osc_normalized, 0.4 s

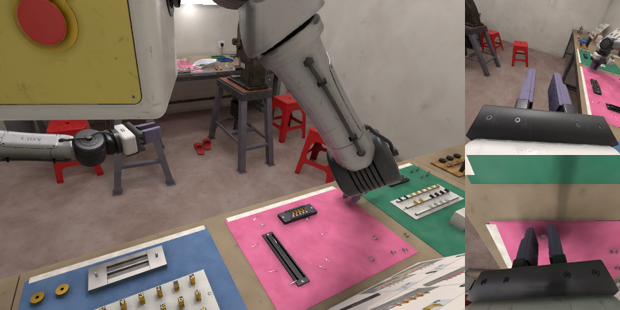R 274 -659 27, 0 0 -100, -87 -49 0, 18. L 371 -43 221, 56 -83 0, -83 -56 0, 24. Base. Camera -339 -189 554, 86 -11 -51, -10 -99 3

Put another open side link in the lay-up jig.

[0.002, 0.003, -0.044, 0.000, 0.000, 0.000, 0.61, 0.000, 0.000, 0.000, 0.000, 0.000, 0.000, 0.50, 0.000, 0.000, 0.000]
